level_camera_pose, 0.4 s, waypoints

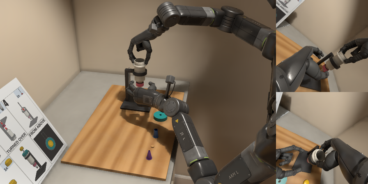R 3 478 1103, -2 100 0, -91 -2 41, 37, tips 15 20 124, 24 73 125, 6 71 125, -10 43 56, -22 42 51. L 9 557 1042, -7 9 99, 100 0 7, 58, tips 15 -11 124, 24 -83 125, 6 -83 125, -10 -40 66, -21 -39 60. Base. Camera 700, 0 49 87, 100 1 0
R501619526498600500409498541037t500500500i500500500m500500500r500500500l500500500 L502639510493509599600500507058t500500500i500500500m500500500r500500500l500500500 B500500500

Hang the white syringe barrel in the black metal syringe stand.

R501623526498600500409498541022t503531490i498484496m499486495r500499500 Lr500500501
